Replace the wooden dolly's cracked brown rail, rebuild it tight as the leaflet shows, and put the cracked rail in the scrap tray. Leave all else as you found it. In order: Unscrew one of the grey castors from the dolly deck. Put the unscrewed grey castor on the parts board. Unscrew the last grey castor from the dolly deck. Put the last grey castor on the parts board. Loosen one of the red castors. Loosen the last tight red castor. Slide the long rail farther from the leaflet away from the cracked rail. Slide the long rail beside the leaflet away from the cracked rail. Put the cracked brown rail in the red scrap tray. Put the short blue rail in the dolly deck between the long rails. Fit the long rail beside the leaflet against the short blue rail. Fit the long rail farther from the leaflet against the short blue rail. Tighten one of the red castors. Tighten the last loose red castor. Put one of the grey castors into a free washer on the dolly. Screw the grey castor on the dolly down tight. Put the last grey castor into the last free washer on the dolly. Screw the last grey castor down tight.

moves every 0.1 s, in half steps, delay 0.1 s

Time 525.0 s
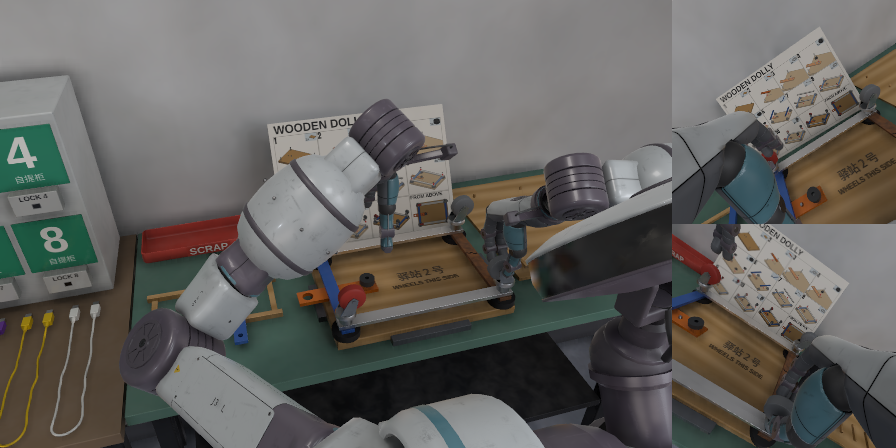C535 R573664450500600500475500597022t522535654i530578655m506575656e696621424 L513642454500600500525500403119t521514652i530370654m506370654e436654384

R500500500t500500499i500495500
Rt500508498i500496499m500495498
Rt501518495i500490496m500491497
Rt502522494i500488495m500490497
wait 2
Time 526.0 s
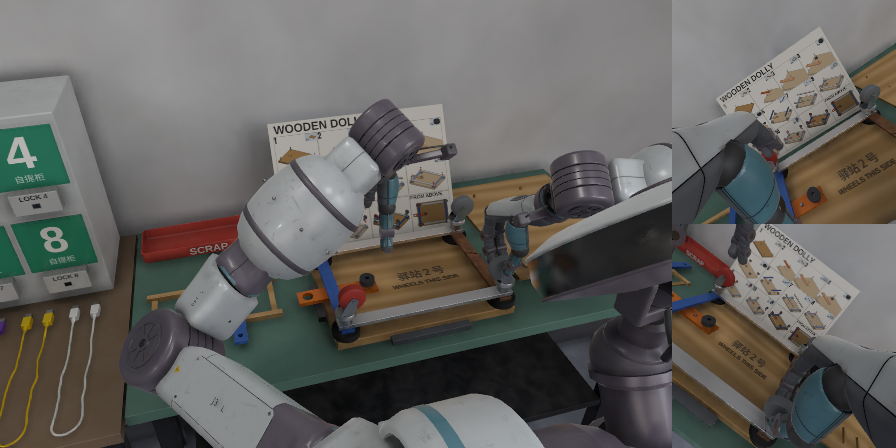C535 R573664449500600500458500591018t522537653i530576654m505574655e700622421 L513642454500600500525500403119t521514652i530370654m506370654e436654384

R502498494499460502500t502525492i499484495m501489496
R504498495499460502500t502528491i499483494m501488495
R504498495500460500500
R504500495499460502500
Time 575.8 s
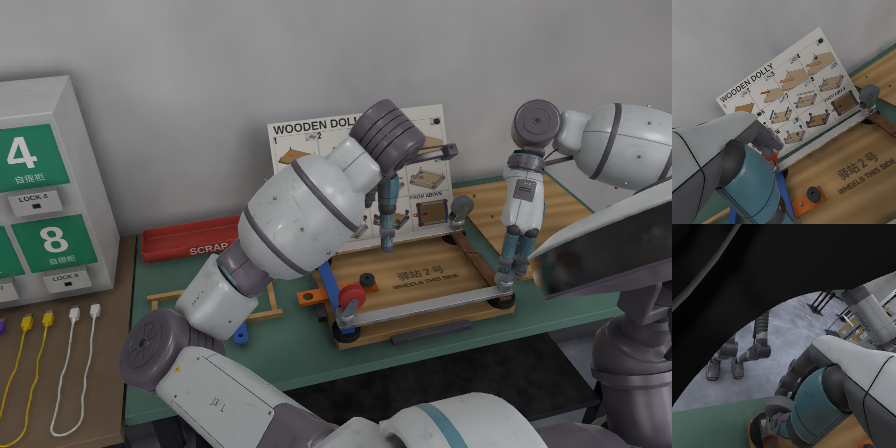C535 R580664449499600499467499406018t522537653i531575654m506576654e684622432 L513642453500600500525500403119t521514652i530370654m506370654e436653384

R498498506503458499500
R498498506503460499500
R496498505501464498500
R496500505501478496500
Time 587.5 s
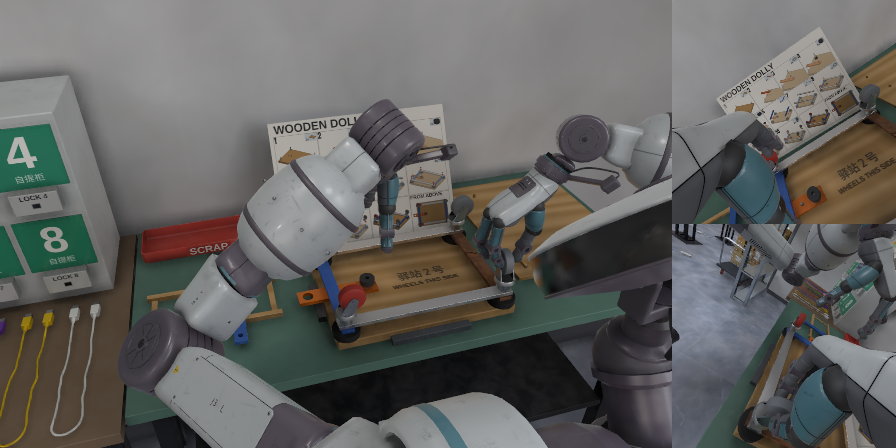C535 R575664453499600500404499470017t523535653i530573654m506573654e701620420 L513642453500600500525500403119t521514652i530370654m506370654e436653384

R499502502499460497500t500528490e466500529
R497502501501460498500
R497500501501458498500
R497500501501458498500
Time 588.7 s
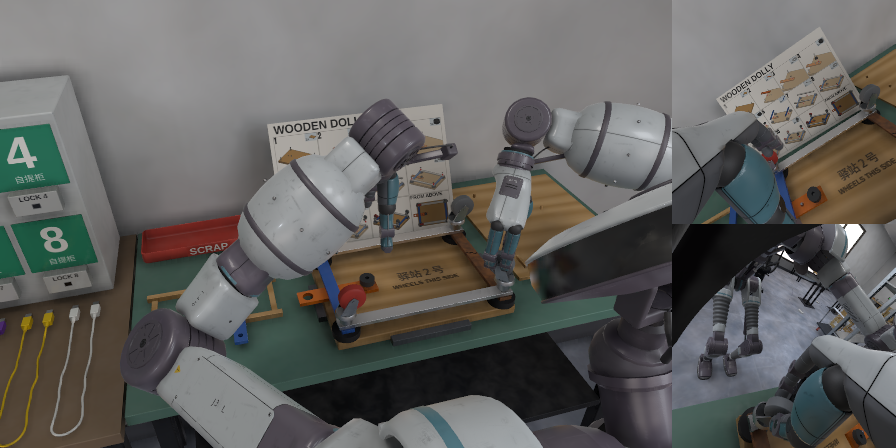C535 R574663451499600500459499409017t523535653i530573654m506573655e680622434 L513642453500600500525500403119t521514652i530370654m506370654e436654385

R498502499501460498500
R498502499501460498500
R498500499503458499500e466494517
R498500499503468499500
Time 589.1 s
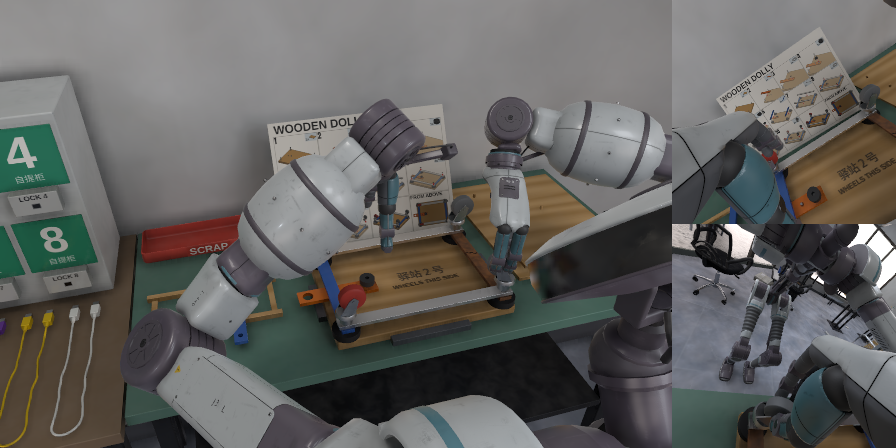C535 R574663451499600499487499401017t522536653i530573654m506573655e673622438 L513642453500600500525500403119t521514652i530370654m506370654e436654384

hold
R499500502501496498500
hold
Rt499526491i499484494m501490496
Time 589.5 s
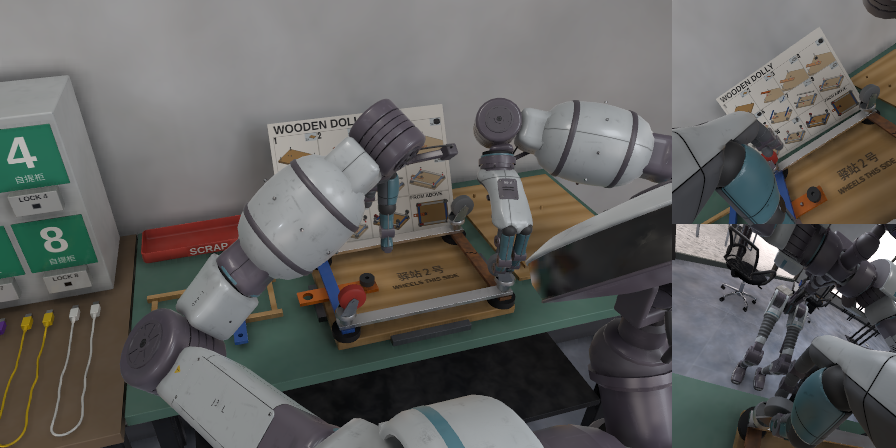C535 R574663450500600499497499400017t522536653i530573654m506573655e672622439 L513642453500600500525500403119t521514652i530370654m506370654e436654384

Rt499513497i500492498m500495499
Rt500499500i501500500m500499500
Ri500501500m500501500
hold
R499502502t500500499i499500500m500501500
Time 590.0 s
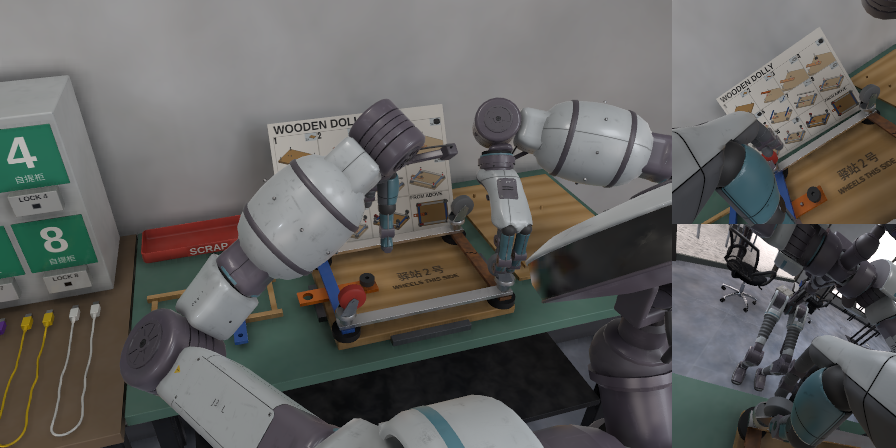C535 R574663450500600500497500400021t522534653i530575655m506575655e672622439 L513642453500600500525500403119t521514652i530370654m506370654e436654384

Rt500499500i500501500m500502500
Rt500495500i500506500m500506500
Rt499492500i500512499m500511499
Rt499491500i500516499m500515499
Rt499491500i500514500m500513500
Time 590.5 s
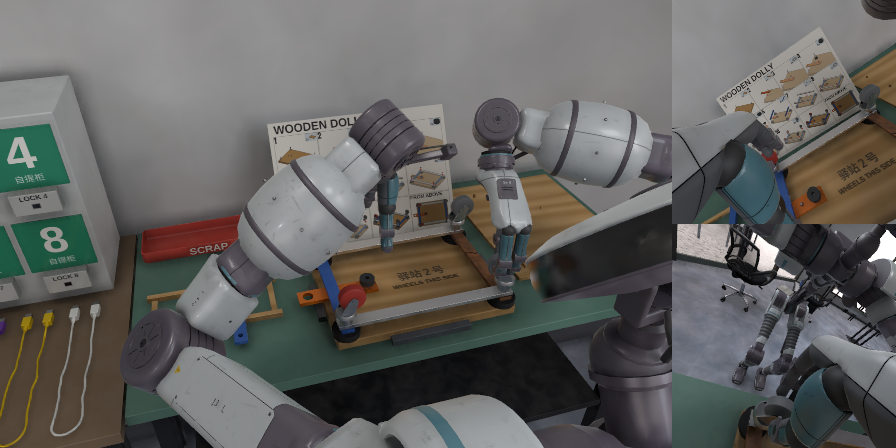C535 R574663451500600500497500400035t522528653i530584654m506583654e672621439 L513642454500600500525500403119t521514652i530370654m506370654e436654384

Rt500490500i500511500m500511500
Rt500489500i500509500m500510500
Rt500490500i500508500m500509500
Rt500495500
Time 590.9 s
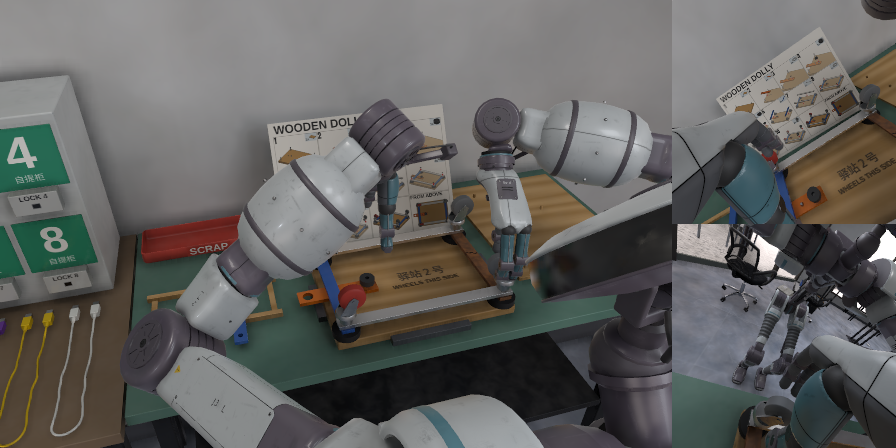C535 R574663451500600500497500400064t521515653i530600654m506599654e672621439 L513642453500600500525500403119t521514652i530370654m506370654e436654384

Rt500499500
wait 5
R497502501
R493504502
R492504504500528500500
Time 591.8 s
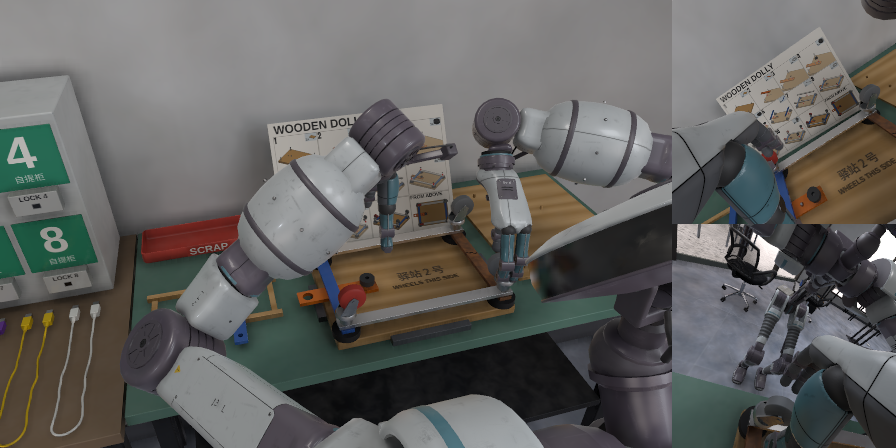C535 R574664451500600500497500400068t521514653i530602654m506602654e671622439 L513642453500600500525500403119t521514652i530370654m506370654e436654384

R495502503500570500500e554498473
R502500501500600500500
R504498499501610503500e602494442
R504500499501612503500
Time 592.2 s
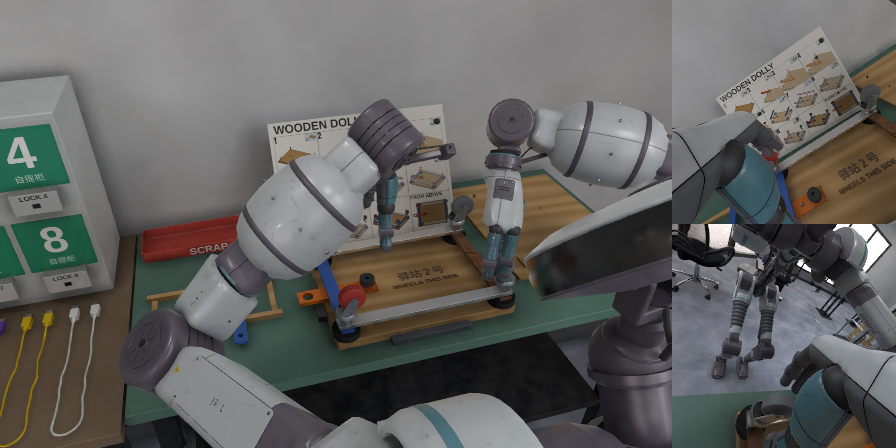C535 R573664451502600500450501414068t521514653i530602654m506602654e684621432 L513642454500600500525500403119t521514652i530370654m506370654e436654384

R502498501501612504500e599488430
R500498500501606504500
R503498499501598504500
R503498499501590504500e558482447
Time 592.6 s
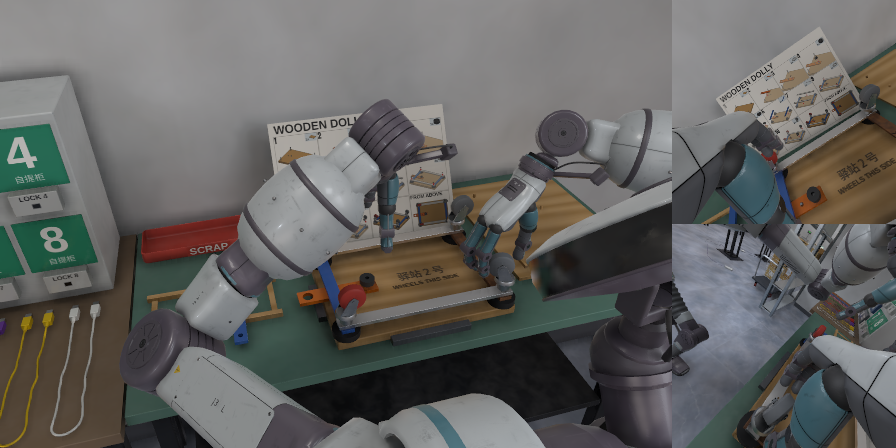C535 R573664451502600500404502472068t521514653i530602654m506602654e701619420 L513642453500600500525500403119t521514652i530370654m506370654e436654384

R501500498501584504500
R500498500501580503500
R500500500501578503500
R500500500502576501500e509484490
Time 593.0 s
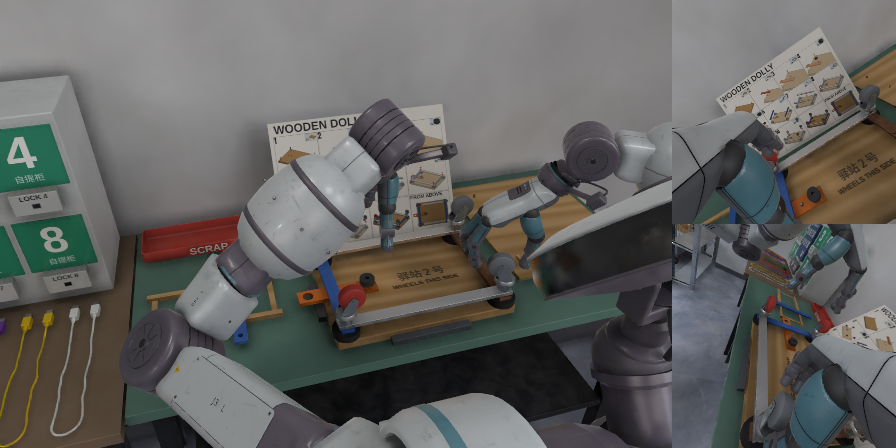C535 R573664451501600499405501530068t521514653i530602654m506602654e707615413 L513642453500600500525500403119t521514652i530370654m506370654e436654384

R500500500502576501500
R498498499502578501500
R498498499502584501500
R498500499503588499500
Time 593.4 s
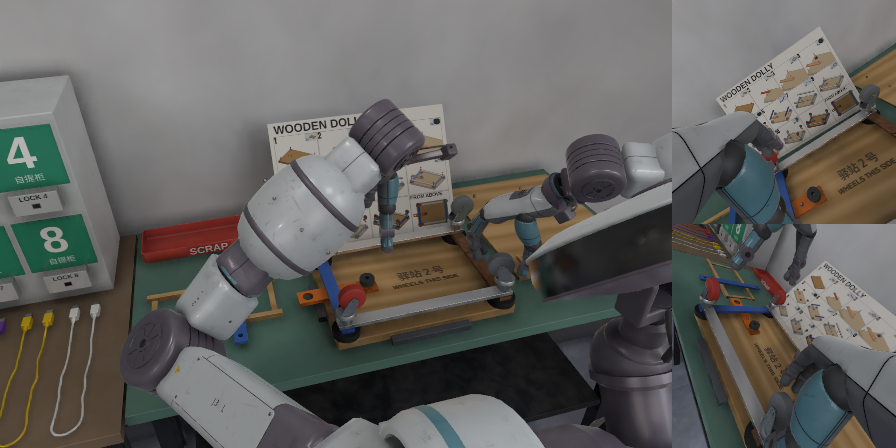C535 R573664451500600499429501570068t521514653i530602654m506602654e706613414 L513642453500600500525500403119t521514652i530370654m506370654e436654384

R500502500503594499500
R500500500503600499500e408474568
R498498499503576497500
R498498499503536497500
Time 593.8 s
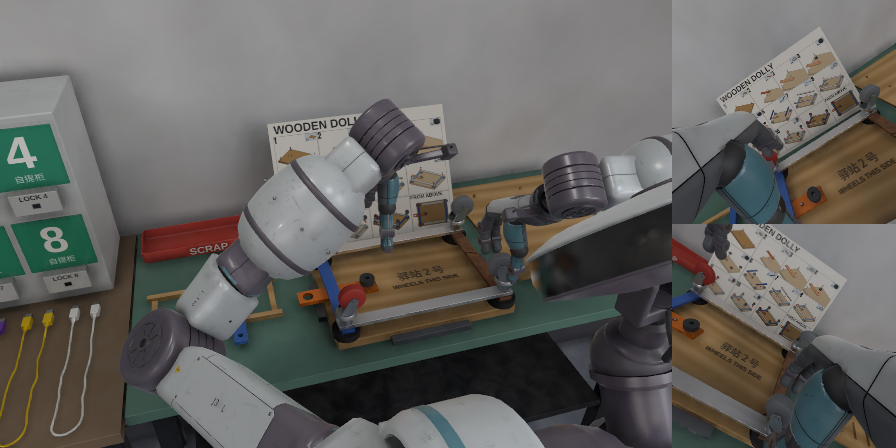C535 R573664451498600499486501599068t521514653i530602654m506602654e694610424 L513642453500600500525500403119t521514652i530370654m506370654e436654384

R500498500501510496500
hold
hold
Rt500502500i500499500m500499500
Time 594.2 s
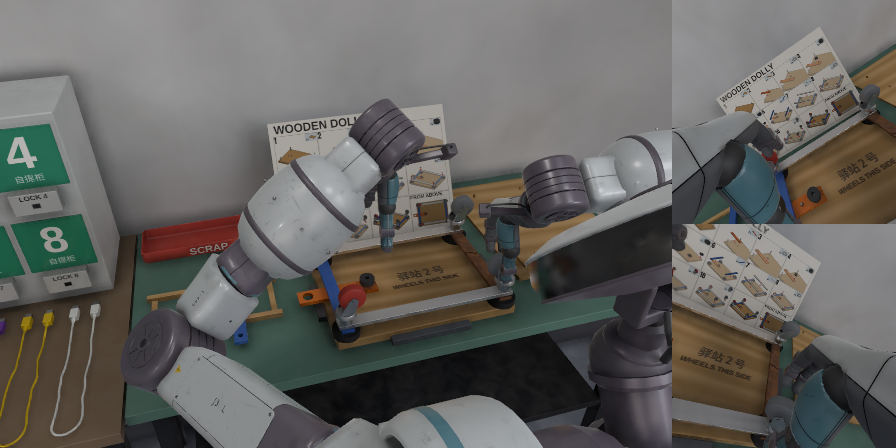C535 R573664451500600500503500600068t521514653i530602654m506602654e688609428 L513642453500600500525500403119t521514652i530370654m506370654e436654385

Rt500505500i500496500m500496500
Rt500506500i500495500m500495500
Rt500505500i500495500m500495500
Rt500504500i500495500m500495500
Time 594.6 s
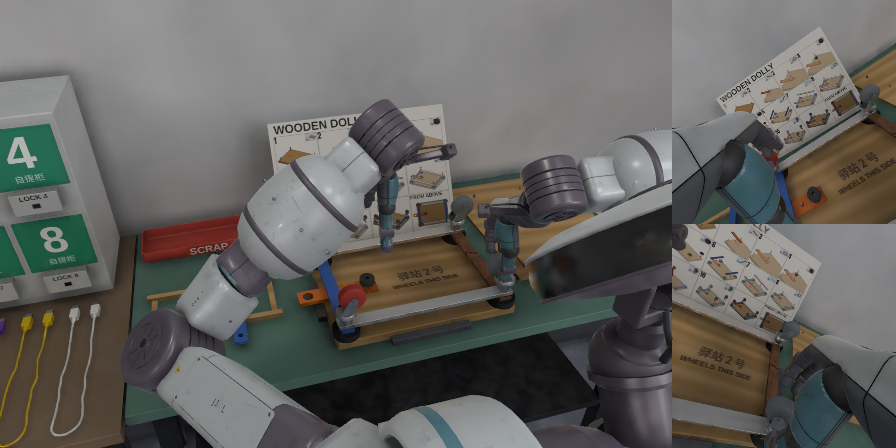C535 R573664451500600500503500600061t521517653i530599654m506599655e688608428 L513642454500600500525500403119t521514652i530370654m506370654e436654385

Rt500504500i500496500m500495500
Ri500496500m500495500
Rt500503500i500496500m500495500
Rt500503500i500496500m500495500
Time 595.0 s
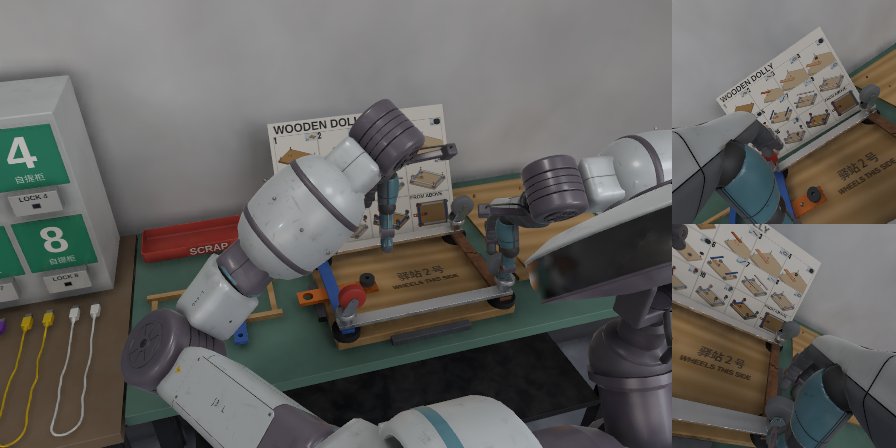C535 R573664451500600500503500600051t521522653i530594654m506593654e688608428 L513642453500600500525500403119t521514652i530370654m506370654e436654385

Rt500504500i500496500m500495500
Rt500504500i500496500m500495500
Rt500504500i500496500m500495500
Rt500504500i500496500m500495500
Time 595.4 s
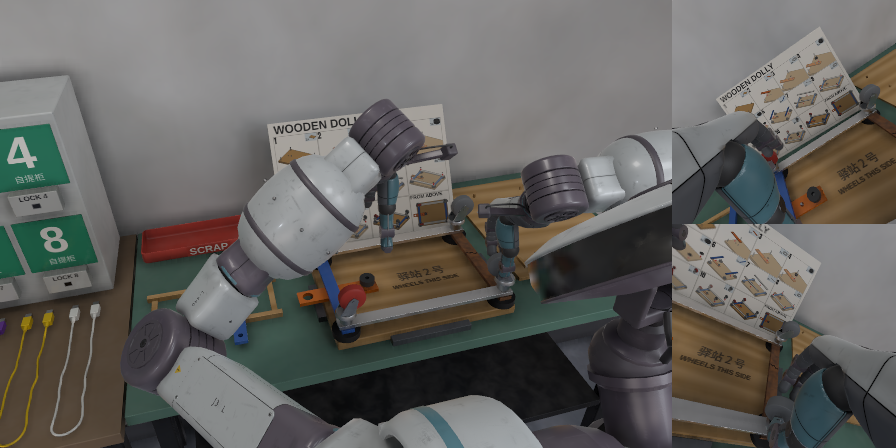C535 R573664451500600500503500600040t522526653i530588654m506586654e688608428 L513642453500600500525500403119t521514652i530370654m506370654e436654385

Rt500504500i500496500m500495500
Rt500504500i500496500m500495500
Rt500504500i500496500m500495500
Rt500504500i500496500m500495500
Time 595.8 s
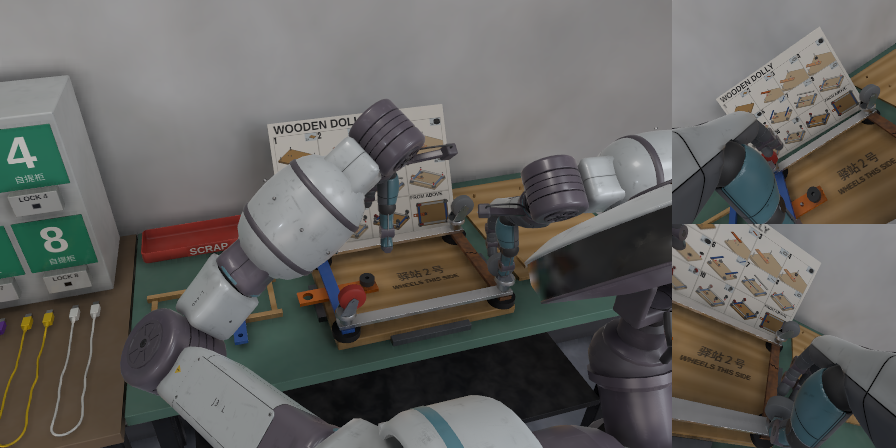C535 R573664451500600500503500600032t522530653i530584654m506580655e688608428 L513642453500600500525500403119t521514652i530370654m506370654e436654385

Rt500504500i500496500m500495500
Rt500504500i500496500m500499500
Rt499500500i500496500
Ri500496500m500501499
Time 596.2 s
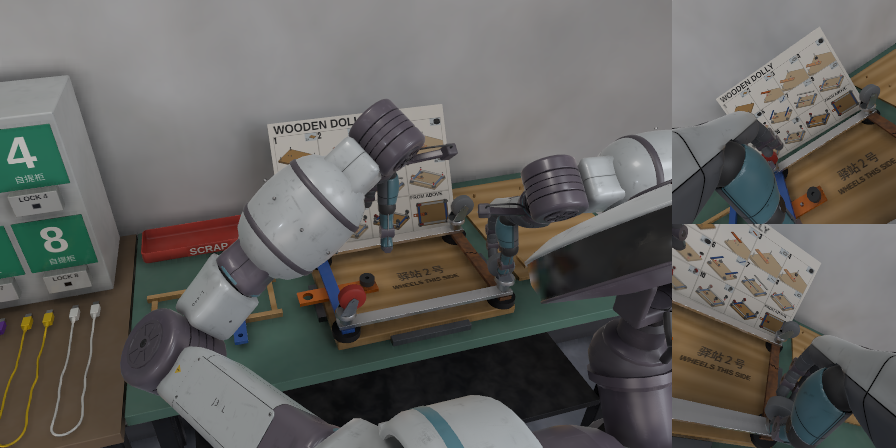C535 R573664451500600500503500600024t522533653i530579654m506577655e688608428 L513642454500600500525500403119t521514652i530370654m506370654e436654385

Ri500496500
Rt501509498i500497499m500496499
Rt502519495i500492497m500493498
hold
Rt502520494i499490496m500493497
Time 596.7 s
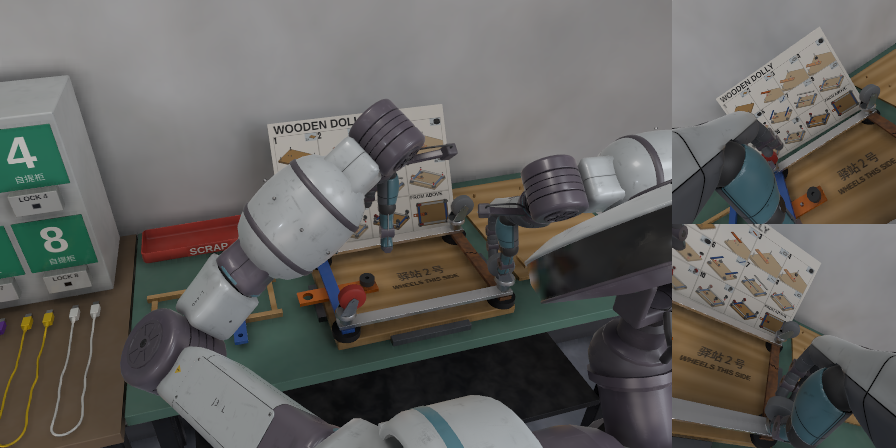C535 R573664451500600500503500600020t522535653i530576654m506576654e688608428 L513642453500600500525500403119t521514652i530370654m506370654e436654385

R500500500500488500500
R501500498500472500500t502520494
R501500496499464502500i500489497m501493497
R502500494499460502500t501521494m501492497
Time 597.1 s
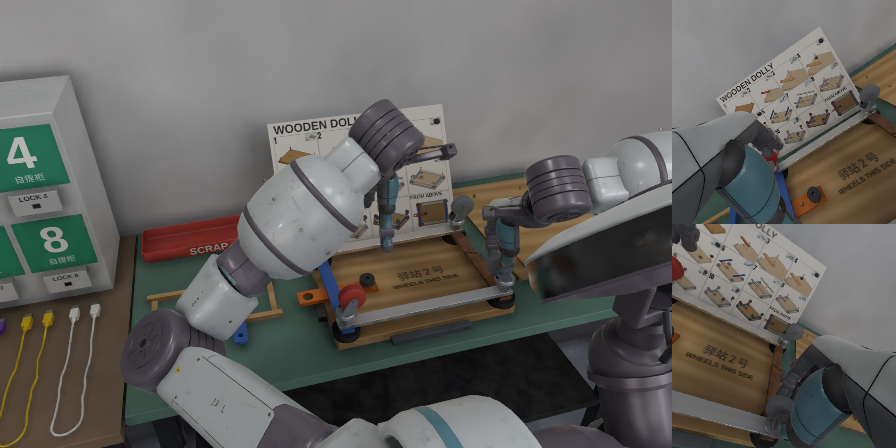C535 R573664451501600501494499600019t522536653i529576653m505576654e690609427 L513642454500600500525500403119t521514652i530370654m506370654e436654385

R502500494497460501500t501524493i500486496e541506469
R501500496498460499500t501527491i500485494m501491496
R503500497499460502500
R503500497499458502500
